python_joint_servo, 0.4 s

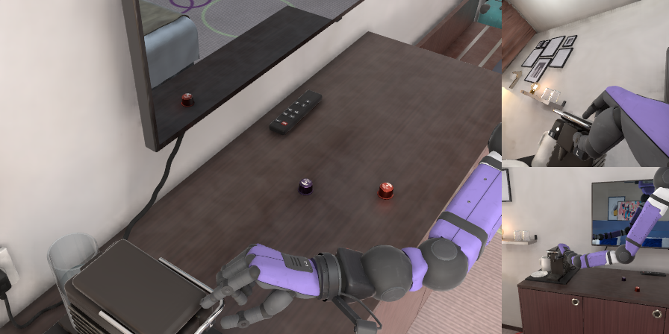R joints 5 19 65 40 9 18, 639 -238 1149, 71 -49 -51, 24 -52 82, 12, tips 15 26 122, 15 70 123, 6 36 87, -9 31 78, -18 32 70. Torso joints 518. Camera 953 51 1779, -60 -45 -66, -60 80 0
arm.servo_j([0.084, 0.340, 1.135, 0.705, 0.160, 0.318])
arm.gripper.move(0.012)
arm.move_thumb(0.015, 0.026, 0.122)
arm.move_index(0.015, 0.070, 0.123)
arm.move_middle(0.006, 0.036, 0.087)
arm.move_ring(-0.009, 0.031, 0.078)
arm.move_little(-0.018, 0.032, 0.070)
torso.move(0.518)

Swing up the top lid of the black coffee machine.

arm.servo_j([0.088, 0.346, 1.121, 0.701, 0.166, 0.322])
arm.gripper.move(0.007)
arm.move_thumb(0.015, 0.031, 0.122)
arm.move_index(0.016, 0.063, 0.122)
arm.move_ring(-0.009, 0.032, 0.078)
arm.move_little(-0.018, 0.033, 0.070)
